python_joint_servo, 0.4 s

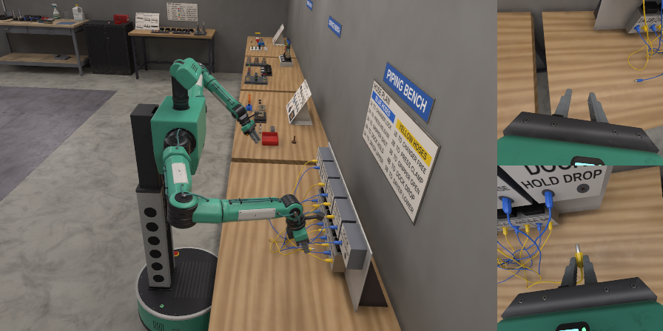R joints 86 79 -91 95 84 -64 13, 602 -554 239, 37 3 -93, 6 -100 -1, 13. L joints 28 106 -55 136 56 -27 37, 427 414 217, 58 -20 -79, -33 -94 0, 33. Torso joints 731. Base. Camera 366 -1591 1184, 1 87 -50, 100 1 3
right.servo_j([1.504, 1.387, -1.589, 1.659, 1.472, -1.115, 0.230])
right.gripper.move(0.013)
left.servo_j([0.486, 1.852, -0.965, 2.379, 0.976, -0.475, 0.643])
left.gripper.move(0.033)
torso.move(0.731)
base.move(0.000, 0.000, 0.000)

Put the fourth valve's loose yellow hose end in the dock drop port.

right.servo_j([1.545, 1.220, -1.635, 1.402, 1.495, -1.102, 0.210])
right.gripper.move(0.000)
left.servo_j([0.487, 1.857, -0.964, 2.381, 0.979, -0.473, 0.641])
torso.move(0.730)
